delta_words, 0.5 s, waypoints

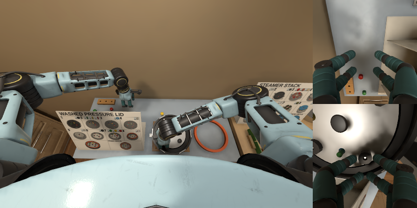R 28 638 116, -8 100 -2, 18 0 -98, 28, tips 18 -22 130, 19 23 131, -19 10 127, -19 -10 127. L -170 574 339, 0 100 0, -3 0 -100, 34, tips 18 25 131, 19 -25 131, -19 -25 131, -19 25 131. Base. Head 0 60. Camera 730, 0 87 49, 100 0 0

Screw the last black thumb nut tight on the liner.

R right 15 near 14 ccw 71 close 9t501505501i500495500m500507504r500493504 L right 0 close 1t500501500i500500500m500500500r500500500 B500500500
